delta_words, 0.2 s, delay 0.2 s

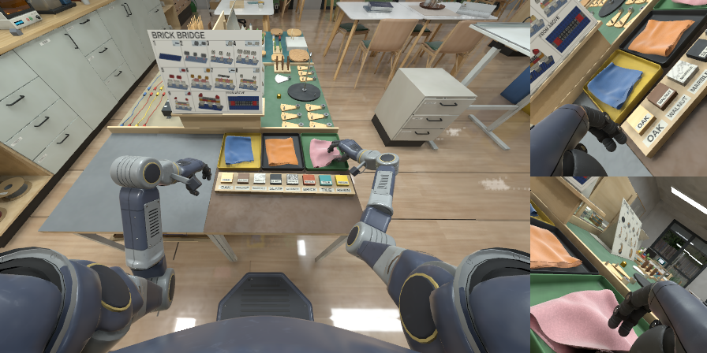R 314 604 554, -23 88 42, -42 -48 77, 29, tips 15 25 124, 24 69 125, 6 68 125, -10 40 66, -21 39 60. L -215 498 323, 0 100 0, -29 0 -96, 50, tips 15 -14 124, 24 -80 126, 7 -80 126, -10 -41 66, -22 -39 59. Base. Head 0 54. Camera 644, 0 81 58, 100 0 0

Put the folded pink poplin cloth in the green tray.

R right 3 up 3 near 12 tipnear 6 tipright 3 open 1t500500500i500501500m500501500r500500499l500500500 L right 0t500500500i500500500m500501500r500500500l500500499 B500500500
